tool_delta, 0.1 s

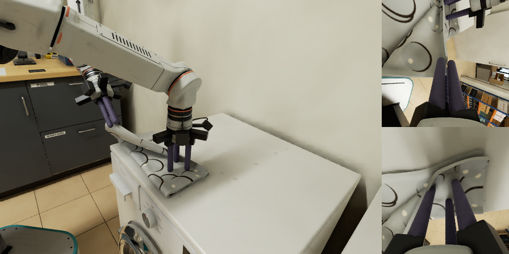R -15 377 509, 0 100 1, 96 0 -30, 40. L -213 280 573, 50 62 -61, 39 -79 -48, 8. Camera 406, 3 44 90, 100 -6 0

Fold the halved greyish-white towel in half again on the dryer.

R499500503500500500501 L504489501500500500497
